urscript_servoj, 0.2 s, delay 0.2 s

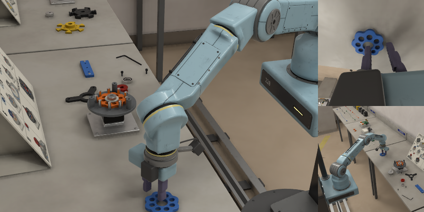R joints -32 70 0 49 -19 72 -17, 649 371 27, 0 0 -100, 49 -87 0, 33. Torso joints 529. Base. Camera 921 1213 743, -26 -83 -49, -96 29 2
servoj([-0.5628, 1.2224, -0.0053, 0.8557, -0.3386, 1.2541, -0.3020])
rq_move(140)
set_torso([0.529])
set_base([0.000, 0.000, 0.0000])

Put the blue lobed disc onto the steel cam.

servoj([-0.5616, 1.2305, -0.0050, 0.8488, -0.3379, 1.2512, -0.3015])
